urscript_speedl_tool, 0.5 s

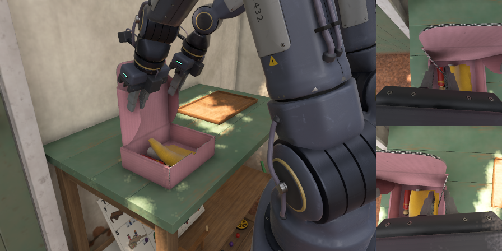R -40 239 788, -40 89 21, 46 0 89, 20. L -132 241 660, -33 89 31, 68 0 73, 21. Base. Camera 427, 0 41 91, 100 0 0

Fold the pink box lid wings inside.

speedl(in_tool([0.000, 0.014, 0.000, 0.00, 0.00, 0.00]), a=5) # right
rq_move(156) # right
speedl(in_tool([0.000, -0.014, 0.001, 0.00, -0.01, 0.01]), a=5) # left
rq_move(163) # left
set_base([0.000, 0.000, 0.000])
